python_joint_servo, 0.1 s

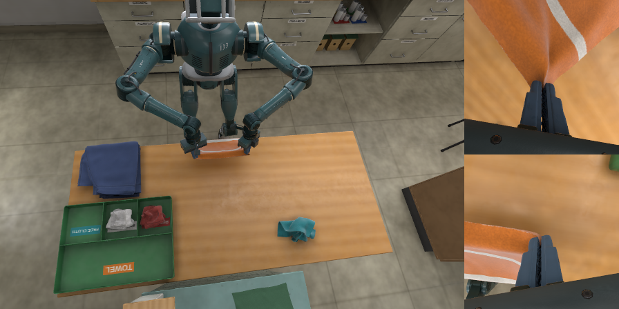R joints 99 27 -106 91 -94 73 -138, 539 -101 172, 24 0 -97, 38 -92 9, 2. L joints 103 35 -110 96 -93 70 105, 532 154 173, 24 1 -97, -67 73 -16, 4. Torso joints 414. Base. Camera 1013 -61 1323, -37 11 -92, 10 99 8
right.servo_j([1.734, 0.466, -1.842, 1.581, -1.648, 1.266, -2.411])
right.gripper.move(0.002)
left.servo_j([1.799, 0.604, -1.927, 1.668, -1.618, 1.218, 1.829])
left.gripper.move(0.004)
torso.move(0.414)
base.move(0.000, 0.000, 0.000)

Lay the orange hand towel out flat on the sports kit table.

right.servo_j([1.686, 0.442, -1.858, 1.512, -1.709, 1.198, -2.430])
right.gripper.move(0.000)
left.servo_j([1.748, 0.573, -1.944, 1.601, -1.688, 1.156, 1.825])
